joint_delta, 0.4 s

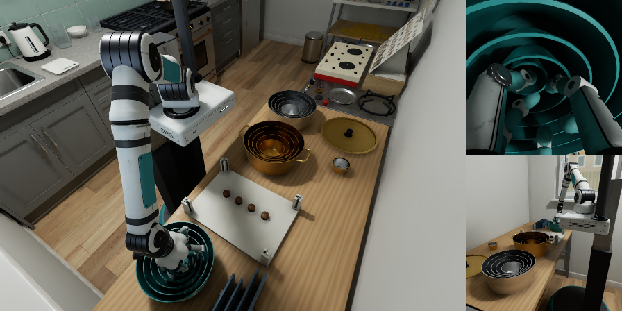R joints 53 44 102 14 44 -145, 392 -369 55, 4 23 -97, 16 96 23, 39, tips 0 -29 147, 14 -5 147, 16 22 108, -16 22 108, -13 -4 146. Torso joints 763. Base. Camera 706 -472 835, -43 52 -74, 79 61 -3

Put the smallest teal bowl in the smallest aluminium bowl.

R489486522444442552501t500500500i500500500m500500500r499500500l500500500 B500500500
